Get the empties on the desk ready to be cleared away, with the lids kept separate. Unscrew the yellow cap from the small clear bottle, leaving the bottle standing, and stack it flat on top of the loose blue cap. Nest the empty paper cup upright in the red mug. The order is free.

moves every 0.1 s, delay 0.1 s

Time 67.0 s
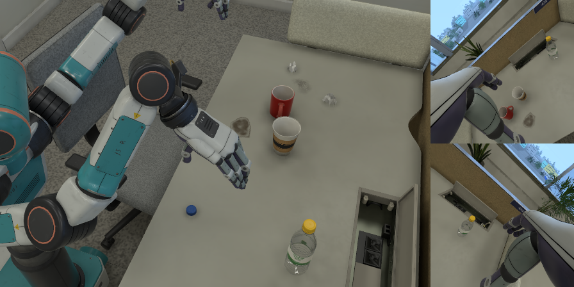C549 R503660374500600501595501467093t515490622i521603619m504605623r487605619l472601598e433673352 L495653493500600500405500532093t515510622i523397619m505395623r488441616l474427605e439675523

Lr501509484l503515478
Lr501502496l503504490
R500500500500500499500 L500500499t500498500i500501501m500502500r500501495l502501495
R501506500502502497500e502507491 L502503492500503500500t500495500i500504502m500505500
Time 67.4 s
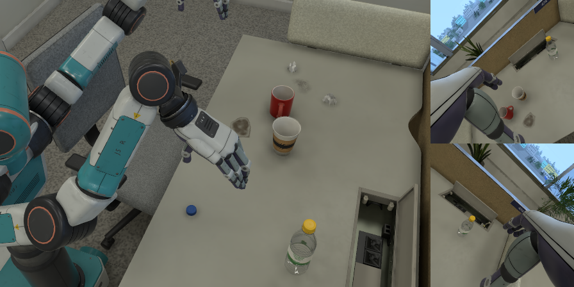C549 R503660374500600501595501467093t515490622i521603619m504605623r487605619l472601598e433673352 L495653493500600500405500532093t515510622i523397619m506395623r491468583l481467573e439675523

R504513499504504496500e502512483 L505507484500505500500t500492500i500507502m500508500r500501496
R508519498506505494500e502516478 L509511476500508500500t500490500i500509503m500510500
R511523499508507492500e500518474 L510514471500510500500t500489500i500510502m500511500
R513529499509508492500e498522472 L512519466500512500500t500489500i500508502m500511500
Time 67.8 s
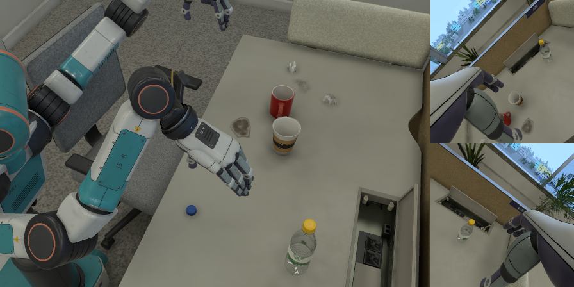C549 R505665374506600506593496463093t515490622i521603619m504605623r487605619l472601598e433678346 L497656486500600500408500539084t515502622i523403621m506403623r491469579l482467570e440675523

R514532499510509490500e497523471 L514521461500513500500t500491500i500509501m500505500
R514535499511509490500e496526472 L516522459499514500500t500498500m500505500
R514535499511509490500e497527477 L516522458499514500500t499500500m500504500
R514534499511510489500e498531481 L515521458499514500500t499500500m500503500
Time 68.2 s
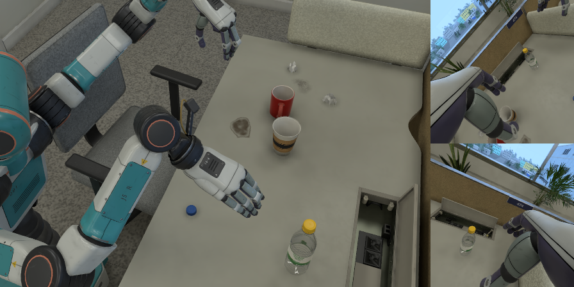C549 R513682374524595520585489448093t515490622i521603619m504605623r487605619l472601598e432688334 L504666468500600500419500558062t515492622i523415623m506414623r491469579l482467570e445679519

R513533499511510489500 L514521459499514500500t500498500
R515536498511509490500 L516523459500514500500t501497500i500502500m500502500r500500499
R515535499511509489500 L517522459500514499500t501490499i500506500m500506499r500501496l501501498
R513535499511510489500 L515520460499514499500t500499500i501500500m500501500r500500499l500500501
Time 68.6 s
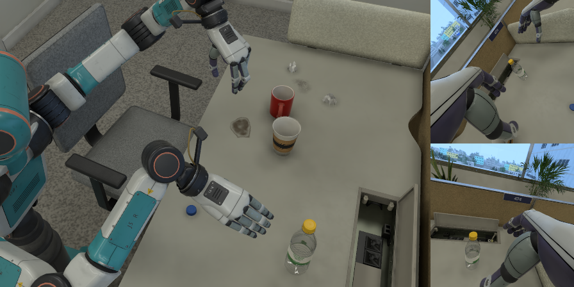C549 R520696374543585530574486434093t515490622i521603619m504605623r487605619l472602598e431702327 L511676449500600500433499574058t515489622i523417623m506417623r491469579l482468570e452681512

R513535500511510489500 L514520460499514500500m500498500
R513536500511510489500e496534498 L515522459500514500500i500497500
R512536500510510489500e495533499 L515522459500514500500
R512537499510509490500e495533502 L516522459500514500500
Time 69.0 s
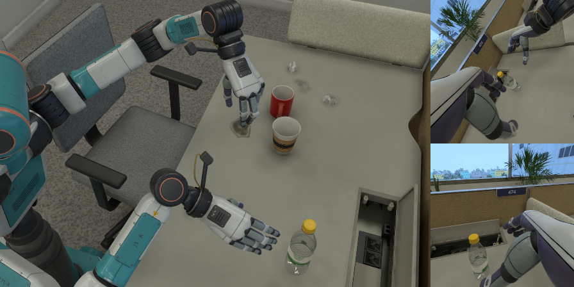C549 R526712374561571535561486422093t515490622i521603619m504605623r487605619l472602598e430718325 L517685432500600500451500587058t515489622i524416623m506416623r491468578l482468570e460683502

R514538500511509490500e496535506 L517523460499514499500
R514536500511510489500e496533509 L515522459499514499500
R514535500510510489500e496532511 L514522459500514500500
R513533500510509490500e497529514 L513520461500513500500
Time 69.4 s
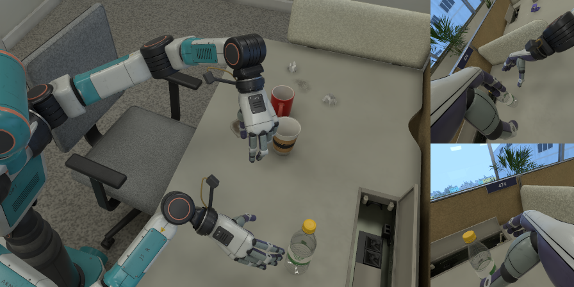C549 R533727374576555535547491412093t515490622i521603619m504605623r487605619l472602598e428733327 L524695413500600500471500596058t515489622i524416623m506416623r491468578l482468570e467686487

R513533500510509491500e497527515 L513518464500511499500
R511527501508508491500e498523515 L511515470499510499500
R509523501507507492500e498519514 L509513474500509499500
R507518501506505494500 L507511479500507500500
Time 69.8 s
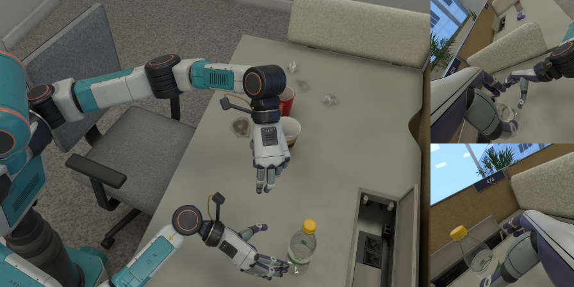C549 R539740373587539531535497406093t515490622i521603619m504605623r487605619l472602598e427744334 L530703398500600500487500599058t515489622i524416623m506416623r491468578l482468570e471688469

R505514500504504496500 L505508484500506500500
R502507500 L503504491
R500502501501501499500
hold
